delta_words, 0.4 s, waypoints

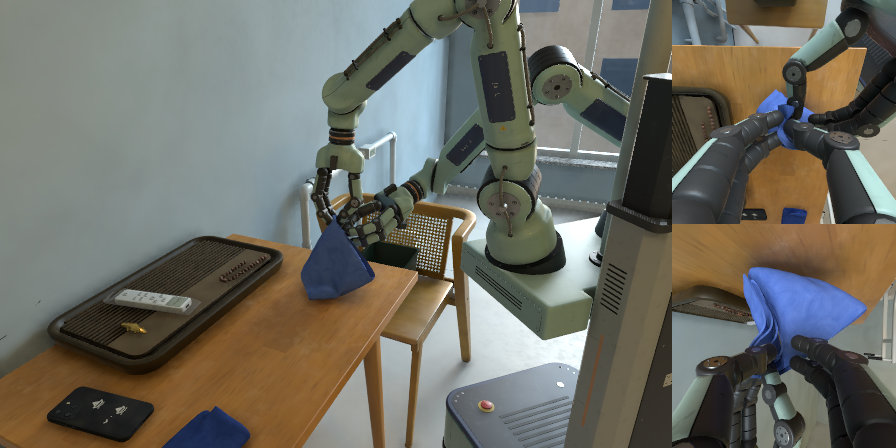R 18 499 1071, -81 31 -50, 52 -1 -85, 16, tips 0 -20 177, 15 18 179, -15 19 179. L -16 460 1083, -10 99 -6, 92 7 -38, 0, tips 0 10 178, 15 -9 179, -15 -11 179. Camera 1384, -1 41 91, 100 4 0

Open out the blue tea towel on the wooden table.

R left 6 down 2 near 7 tipaway 0 close 1t500500500i500500500m500500500 L right 0t500490496i500508497m500508497
